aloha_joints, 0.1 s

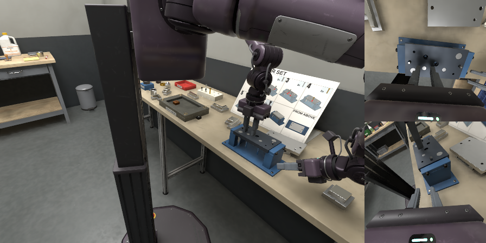R joints 78 41 -130 73 -28 58 -144, 409 -167 66, -39 72 -57, 92 28 -28, 26. L joints 86 13 -114 104 -65 -11 28, 358 0 106, 0 -4 -100, 48 -88 3, 26. Torso joints 916. Base. Camera -7 -592 510, 13 86 -49, 99 -15 1
[1.492, 0.224, -1.989, 1.815, -1.126, -0.185, 0.493, 0.23, 1.358, 0.711, -2.271, 1.271, -0.489, 1.005, -2.513, 0.23, 0.916, 0.000, 0.000, 0.000]

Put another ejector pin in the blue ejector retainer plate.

[1.493, 0.225, -1.989, 1.816, -1.126, -0.186, 0.493, 0.23, 1.358, 0.712, -2.271, 1.272, -0.489, 1.005, -2.512, 0.23, 0.916, 0.000, 0.000, 0.000]
